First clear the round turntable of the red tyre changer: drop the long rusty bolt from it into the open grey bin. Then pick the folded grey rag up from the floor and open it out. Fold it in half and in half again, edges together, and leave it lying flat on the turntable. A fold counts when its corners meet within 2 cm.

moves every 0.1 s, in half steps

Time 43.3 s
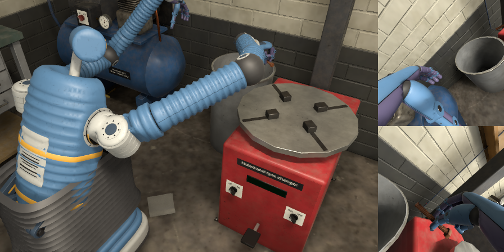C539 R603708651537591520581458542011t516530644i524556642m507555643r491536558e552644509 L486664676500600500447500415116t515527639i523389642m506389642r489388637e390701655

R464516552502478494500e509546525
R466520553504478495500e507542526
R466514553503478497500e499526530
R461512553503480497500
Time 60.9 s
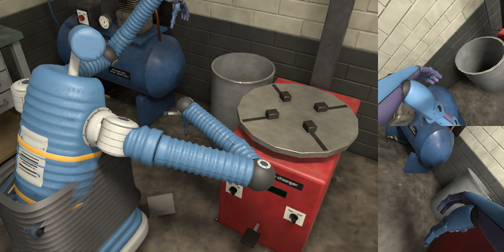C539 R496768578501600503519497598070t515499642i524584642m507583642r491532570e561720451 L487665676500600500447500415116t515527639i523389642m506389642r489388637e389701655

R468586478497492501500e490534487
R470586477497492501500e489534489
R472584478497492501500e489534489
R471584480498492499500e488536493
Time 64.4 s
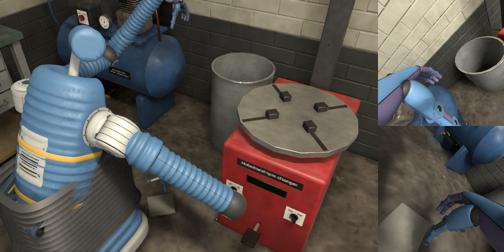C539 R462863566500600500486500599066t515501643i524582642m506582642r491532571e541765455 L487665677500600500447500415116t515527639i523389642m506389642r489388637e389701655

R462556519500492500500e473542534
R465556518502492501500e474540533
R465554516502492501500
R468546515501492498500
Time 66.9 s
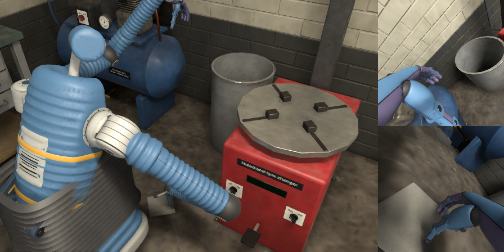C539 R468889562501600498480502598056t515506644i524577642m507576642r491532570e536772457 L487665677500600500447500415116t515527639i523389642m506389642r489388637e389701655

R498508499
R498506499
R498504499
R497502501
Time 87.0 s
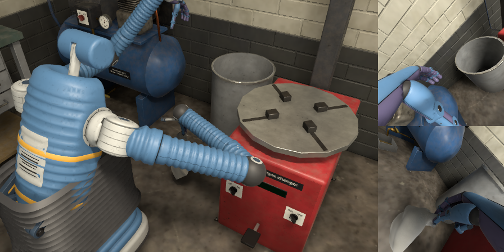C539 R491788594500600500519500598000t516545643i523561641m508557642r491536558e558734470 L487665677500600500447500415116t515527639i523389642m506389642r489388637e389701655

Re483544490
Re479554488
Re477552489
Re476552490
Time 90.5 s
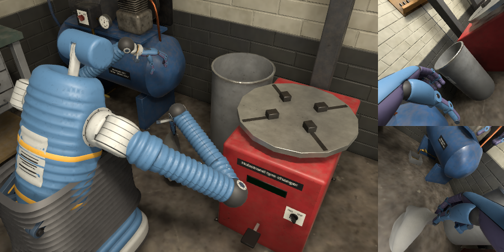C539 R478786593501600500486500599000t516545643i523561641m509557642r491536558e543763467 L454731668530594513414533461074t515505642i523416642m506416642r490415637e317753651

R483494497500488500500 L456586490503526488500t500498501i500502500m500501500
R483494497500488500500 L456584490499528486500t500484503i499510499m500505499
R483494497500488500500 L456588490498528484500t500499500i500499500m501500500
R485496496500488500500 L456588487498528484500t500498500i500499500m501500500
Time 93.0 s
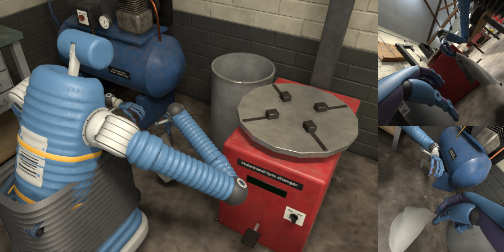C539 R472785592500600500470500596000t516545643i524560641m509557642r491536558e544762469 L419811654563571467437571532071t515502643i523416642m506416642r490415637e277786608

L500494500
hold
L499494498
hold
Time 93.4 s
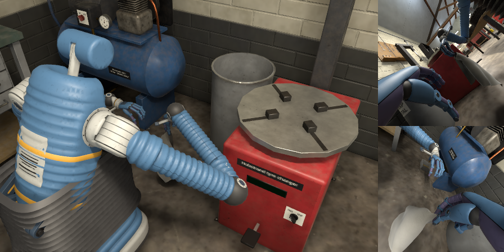C539 R472785592500600500470500596000t516545643i524560641m509557642r491536558e544762469 L419810654563571467437571532071t515502643i523416642m506416642r490415637e277786608

hold
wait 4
Lt500501500i500499500
Lt500506500i501492501m500496500r500508498
Lt500515499i501483501m500487501r500533485
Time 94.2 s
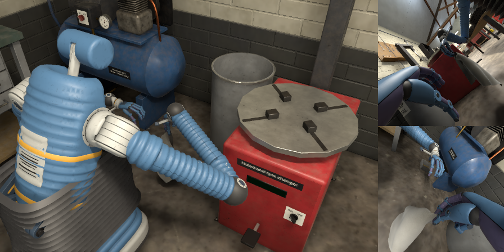C539 R472785592500600500470500596000t516545643i524560641m509557642r491536558e544762469 L419810654563571467437571532073t515503643i523414642m506415642r490417637e277786608

Lt500520498i501478500m500479500r501551458
Lt500521495i500481499m500478499r501542442
Lt500513496r502519451
Lr501503475
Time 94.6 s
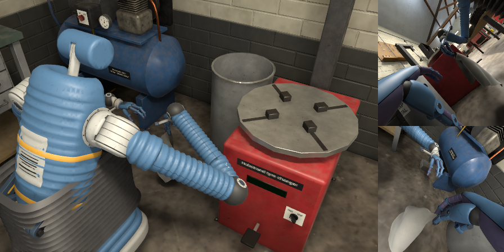C539 R472785592500600500470500596000t516545643i524560641m509557642r491536558e544762469 L419810654563571467437571532116t515526639i524390642m506391642r491469579e277786608

Lm500498500r501500491
hold
Lr500500499
hold
hold
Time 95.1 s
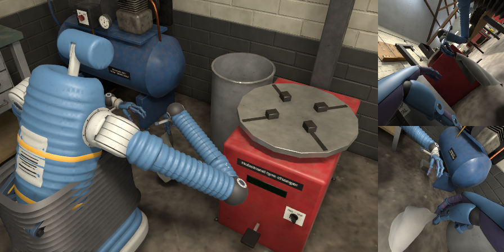C539 R472785592500600500470500596000t516545643i524560641m509557642r491536558e544762469 L419810654563571467437571532116t515527639i524389642m506389642r491469570e277786608

R498498497500496500500 L503500493495500506500t500492503i500504500m500504500
R494498492500490500500 L503502488488498511500t500488503i500507500m500507500
R490496490500486500500 L504506482483496517500t500486503i500510500m500510500
R487496489500482500500 L505510479478496521500t500490503i500510500m500510500
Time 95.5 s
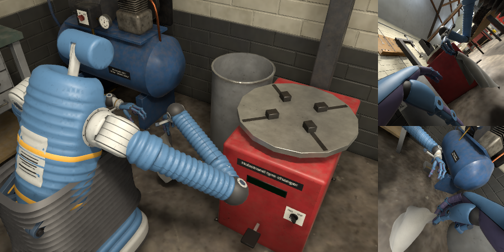C539 R471785590500600500465500594000t516545643i524560641m509557642r491536558e544761469 L420812652558573463431568526106t515517641i523396642m506396642r491469571e277784609

R488496487500482500500 L506512478476496522500t500488500i500511500m500511500
R488498487500482500500 L506512478476496522500t500488500i500511500m500511500
R488498487500480500500 L506512478476496525500t500490498i500511500m500511500e498482521
R489496485500480500500t504541486 L506514478476494525500t500496499i500510500m500511500e498482521
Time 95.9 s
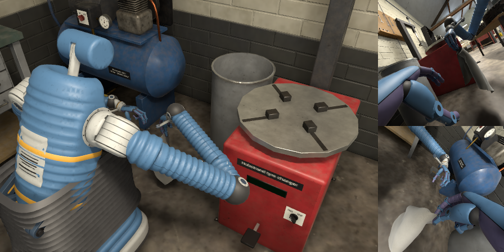C539 R468785588501600500452500588000t516545643i524560641m509557642r491536558e546760469 L420815647546575452419558513077t515501643i523410642m506410642r491469571e276782613

R488496487500482500500 L506512478478494524500i500511500m500511500e500486517
R486498488500482500500 L505516476476496522500i500505500m500505500e503490515
R486496488501480502500 L505514479476496522500t500495498i500505500m500504500
R488494487501480502500 L505512479475494523500i500502500m500502500
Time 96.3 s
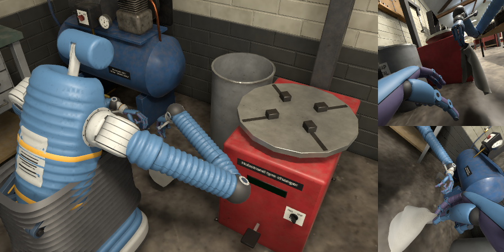C539 R465785586501600501441500580000t516545643i524560641m509557642r491536558e547758469 L421819642535573441410544501066t515500643i523419642m506419642r491469571e277779616

R489494485498482501500 L505512476476494525500t500499500i500501500m500501500
R489496485498482501500 L505512476476496525500t500493501i500504499m500504499r500500498
R488498487500480500500 L506512478476496522500t500498500i501500500m500501500r501500500
R485498486500480500500 L507514475476494522500t500499500r500500501
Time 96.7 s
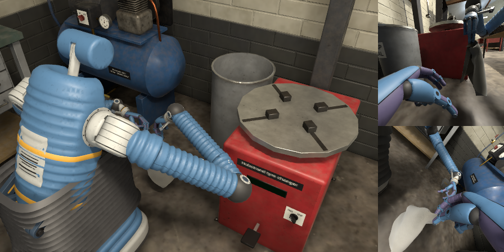C539 R463785583500600501430500571000t516545643i524560641m509557642r491536558e547757469 L421822636525567430404527492057t515494644i524423642m506422642r491469569e279777619

R485498483500482500500 L507516475478494524500i500498501r500500501
R488498484500482500500e505490504 L505514479478496524500m500499500
R491498487500484500500 L504512482478496521500
R493498490498486501500 L503510483481496519500
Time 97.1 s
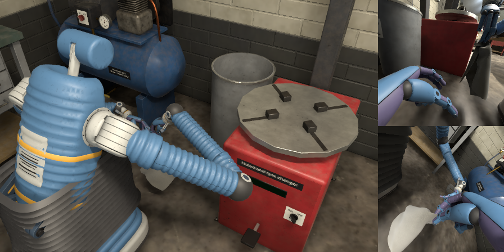C539 R460785580501600501421500562000t516545643i524560641m509557642r491536558e548755470 L422826631517558420401508485060t515496643i524421643m506421642r491469571e281777621

R493498493498488501500 L502508486487498512500
R495498496500492500500 L501504492491498509500
R496498498500496500500 L501502494e503496508
hold
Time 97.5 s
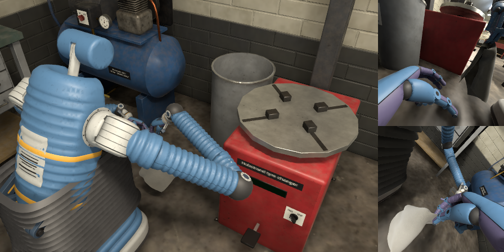C539 R459786579500600500418500557000t516545643i524560641m509557642r491536558e548755470 L422827629514553416401500483060t515496643i524421643m506421642r491469571e282777622

L500498500500500500500
hold
hold
hold
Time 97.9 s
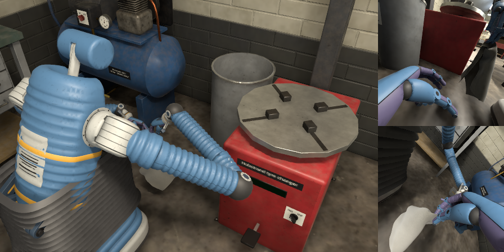C539 R459786579500600500418500557000t516545643i524560641m509557642r491536558e548755471 L422827629514553416401499483060t515496643i524421643m506421642r491469571e282776622

hold
hold
hold
hold
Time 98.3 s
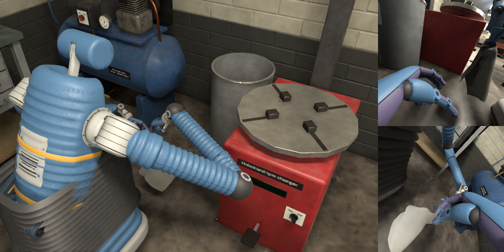C539 R459786579500600500418500557000t516545643i524560641m509557642r491536558e548755471 L422827629514553416401499483060t515496643i524421643m506421642r491469571e282776622

hold
hold
hold
hold
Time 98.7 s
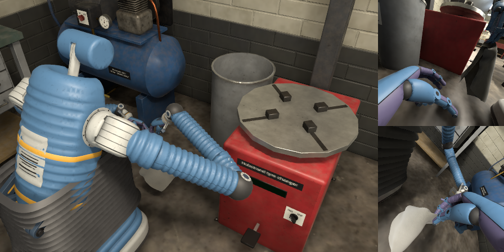C539 R459786579500600500418500557000t516545643i524560641m509557642r491536558e548755471 L422827629514553416401499483060t515496643i524421643m506421642r491469571e282776622

hold
hold
hold
hold
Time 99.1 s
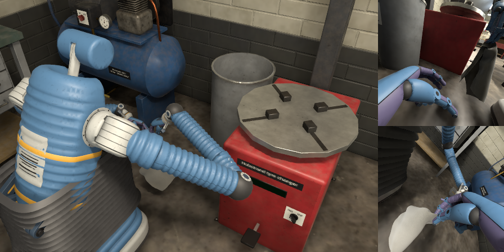C539 R459786579500600500418500557000t516545643i524560641m509557642r491536558e548755471 L422827629514553416401499483060t515496643i524421643m506421642r491469571e282776622

hold
hold
hold
hold
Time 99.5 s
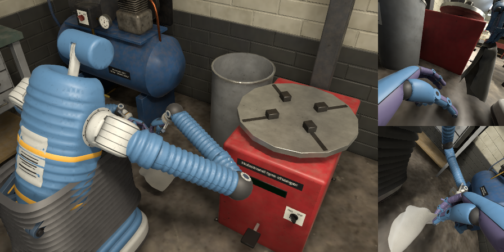C539 R459786579500600500418500557000t516545643i524560641m509557642r491536558e548755471 L422827629514553416401499483060t515496643i524421643m506421642r491469571e282776622

hold
hold
hold
hold
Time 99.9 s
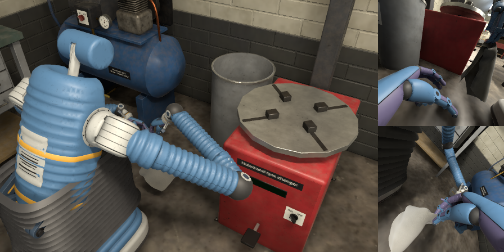C539 R459786579500600500418500557000t516545643i524560641m509557642r491536558e548755471 L422827629514553416401499483060t515496643i524421643m506421642r491469571e282776622

hold
hold
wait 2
L506498491500494500500t500499500i500502499m500501500
L515500479500488500500t500495500i500506499m500505500
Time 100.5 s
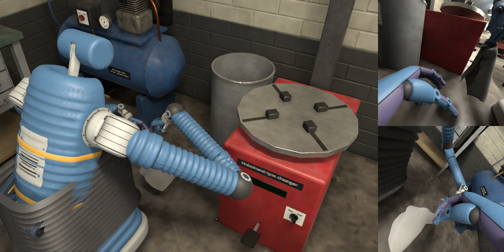C539 R459786579500600500418500557000t516545643i524560641m509557642r491536558e548755471 L423827629515553417402499482059t515496643i524421642m506421642r491469571e282777622

L522504469499482498500t500495501
L527506466499478498500t500495500i500505500m500505500
L529508462497476500500t500496501i500501500m500501500
L529506462497476500500t500488502i500504500m500505499r500499497
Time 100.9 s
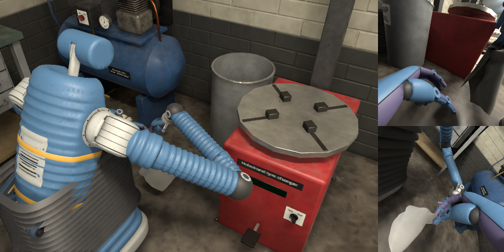C539 R459786579500600500418500557000t516545643i524560641m509557642r491536558e548756471 L428829622527552419405499468047t515489644i524427642m506427642r491469571e279779617

L529506462498474497500t500499500i500500501m500501500r499500500
L529506464498474497500t500503499r500500501
L529506462499474498500i500499500e490506483
L528502460499476498500
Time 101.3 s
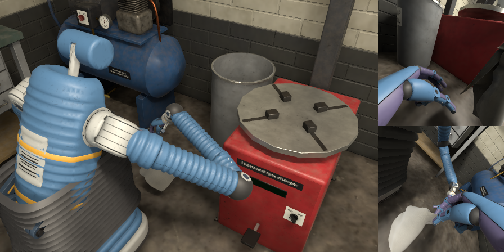C539 R459786579500600500418500557000t516545643i524560641m509557642r491536558e548755471 L435831614542550424413500451045t515488644i524428643m506428642r491468571e276782613

L528504460499476498500
L529510459497474500500
L531508460499474498500
L530506463498476497500
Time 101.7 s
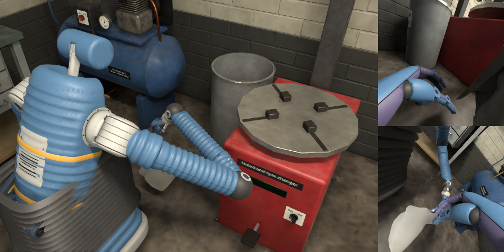C539 R459786579500600500418500557000t516545643i524560641m509557642r491536558e548755471 L441833606555549432423499437046t515489644i524428642m506428642r491468571e275783610

L527504466498478497500
L522506469499482498500
L515504477500486500500
L511502485500490500500
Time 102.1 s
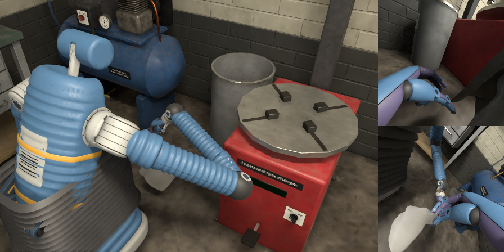C539 R459786579500600500418500557000t516545643i524560641m509557642r491536558e548755470 L446834601564547439431499427046t515489644i524428642m506428642r491468571e277794595

L507500493500494500500
hold
hold
hold
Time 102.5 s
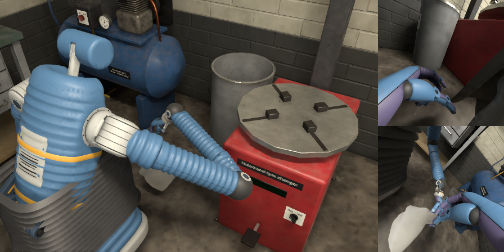C539 R459786579500600500418500557000t516545643i524560641m509557642r491536558e548755471 L447835600566547441433499425046t515489644i524428642m506428642r491468571e278796590

L511502492t500496500i500503500m500503500
L524506482i500505500m500505500
L531508475
L531508475t500492501i500504499m500504499r500500499
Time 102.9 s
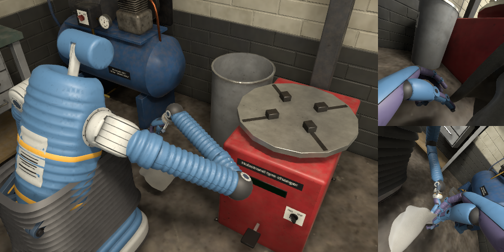C539 R459786579500600500418500557000t516545643i524560641m509557642r491536558e548755470 L451836597565547441433499425037t515484644i524432642m506432642r491468571e281800587

L533508474t499500500i500501500m500501500
L531508475
L518504484
Lr500500501
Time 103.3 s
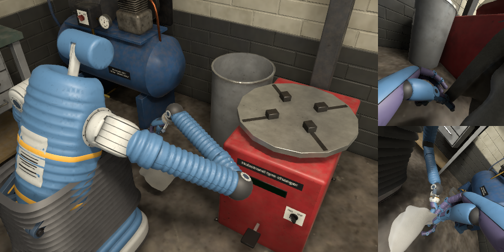C539 R459786579500600500418500557000t516545643i524560641m509557642r491536558e548755471 L457838592565547441433499425036t515484644i524433642m506433642r491468570e287804582

hold
hold
hold
hold
hold
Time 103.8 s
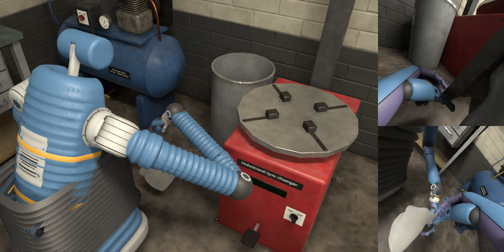C539 R459786579500600500418500557000t516545643i524560641m509557642r491536558e548755470 L457838592565547441433499425036t514484644i524433642m506433642r491468571e287804582

Lt500498500i500502500m500502500
Lt500495500i500505500m500504500
Lm500504500
Lt500495500i500505500m500504500
Lt500495500i500505500m500504500
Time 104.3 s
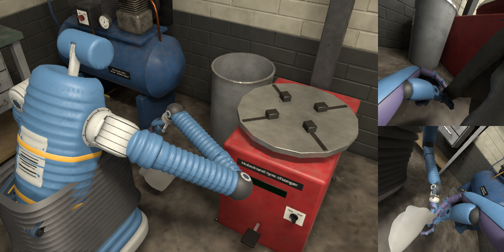C539 R459786579500600500418500557000t516545643i524560641m509557642r491536558e548755470 L457838592565547441433499425026t515479644i524438642m506437642r491468571e287804582

Lt500495500m500504500
Lt500495500i500505500m500504500
Lt500495499i500505500m500504500
Li500505500m500504500
